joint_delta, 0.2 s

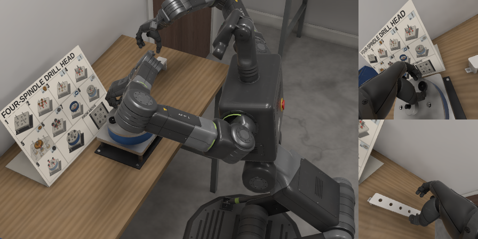R joints 124 62 -88 124 -104 96 -102, 461 -267 178, 0 2 -100, 94 -34 -1, 60, tips 14 9 124, 24 84 126, 6 84 125, -10 40 66, -21 40 59. L joints 132 21 -107 113 78 -77 97, 481 21 128, 1 0 -100, -100 -6 -1, 38, tips 15 -20 124, 23 -73 126, 7 -72 125, -10 -40 66, -21 -39 60. Torso joints 181. Camera -45 1357 1391, 17 -71 -68, -97 -23 0

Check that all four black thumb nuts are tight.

R500500500500500500500501t500500500i499500500m500500500l500500500 L500499500500500499501496t499496500r500500499l500500500
